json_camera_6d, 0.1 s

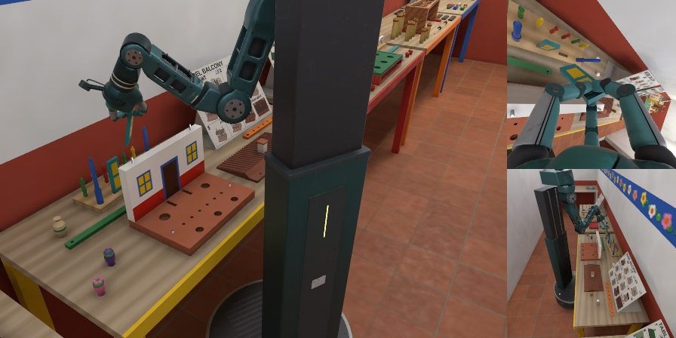R -349 -161 1156, -15 26 95, 61 -73 30, 4, tips 0 -7 149, 6 4 150, -15 9 153. Base. Camera 774, 0 -85 -53
{"arm": {"position": [-0.349, -0.161, 1.156], "rotation": [-0.776, -0.629, 0.048, 0.612, -0.732, 0.300], "gripper": 0.004, "thumb": [0.000, -0.007, 0.149], "index": [0.006, 0.004, 0.150], "middle": [-0.015, 0.009, 0.153]}, "base": [0.000, 0.000, 0.000]}

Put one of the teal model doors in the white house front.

{"arm": {"position": [-0.331, -0.159, 1.125], "rotation": [-0.792, -0.609, -0.038, 0.565, -0.756, 0.329], "gripper": 0.003, "thumb": [0.000, 0.005, 0.142], "index": [-0.011, -0.006, 0.137], "middle": [0.010, -0.006, 0.136]}, "base": [0.000, 0.000, 0.000]}
